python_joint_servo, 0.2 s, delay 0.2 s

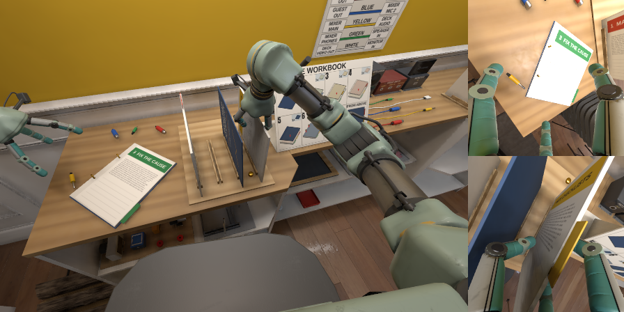R joints 67 24 -48 100 110 -146 -165, 586 -143 183, 35 0 -94, 12 -99 4, 39, tips 0 -28 146, 24 14 147, -24 14 147. L joints 87 56 -82 55 -104 105 -107, 576 448 166, 11 -41 -91, 29 -86 42, 142, tips 0 82 147, 71 -41 147, -71 -41 147. Torso joints 355. Base. Head -9 49. Camera 104 -10 587, 65 -10 -75, -15 -99 0
right.servo_j([1.164, 0.417, -0.842, 1.752, 1.924, -2.555, -2.874])
right.gripper.move(0.039)
right.move_thumb(0.000, -0.028, 0.146)
right.move_index(0.024, 0.014, 0.147)
right.move_middle(-0.024, 0.014, 0.147)
left.servo_j([1.515, 0.981, -1.432, 0.954, -1.808, 1.837, -1.861])
left.gripper.move(0.142)
left.move_thumb(0.000, 0.082, 0.147)
left.move_index(0.071, -0.041, 0.147)
left.move_middle(-0.071, -0.041, 0.147)
torso.move(0.355)
base.move(0.000, 0.000, 0.000)
head.move(-0.148, 0.850)

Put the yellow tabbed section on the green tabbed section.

right.servo_j([1.165, 0.418, -0.843, 1.755, 1.927, -2.554, -2.871])
right.gripper.move(0.013)
right.move_thumb(0.000, 0.002, 0.133)
right.move_index(0.018, 0.011, 0.147)
right.move_middle(-0.018, 0.010, 0.147)
left.servo_j([1.515, 0.981, -1.432, 0.953, -1.808, 1.837, -1.862])
